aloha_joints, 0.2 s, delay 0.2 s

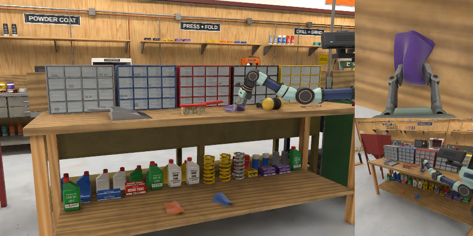R joints 14 78 42 -15 -97 41, 689 -227 920, 30 -33 -89, -85 -52 -9, 45. Torso joints 5. Base. Camera 1024 1516 1132, 3 -99 -15, -100 -3 -1
[0.238, 1.363, 0.726, -0.255, -1.692, 0.718, 0.47, 0.005, 0.000, 0.000, 0.000]

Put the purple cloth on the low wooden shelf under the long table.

[0.240, 1.363, 0.719, -0.237, -1.678, 0.721, 0.28, 0.005, 0.000, 0.000, 0.000]
